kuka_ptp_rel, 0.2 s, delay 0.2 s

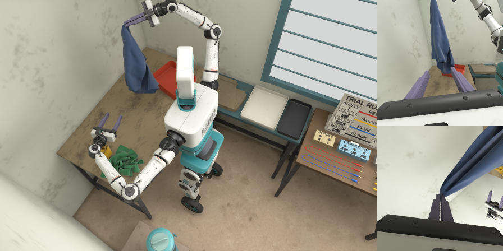R joints -18 137 66 74 140 -55 131, 510 -156 1586, 73 63 -26, -60 42 -68, 4. L joints 80 86 -72 108 -16 56 -73, 443 213 1226, 26 -95 -17, -96 -27 -1, 70. Torso joints 405. Base. Camera -423 773 2596, 28 -44 -85, -88 -48 -4

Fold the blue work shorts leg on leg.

R: GRIP(0.0)
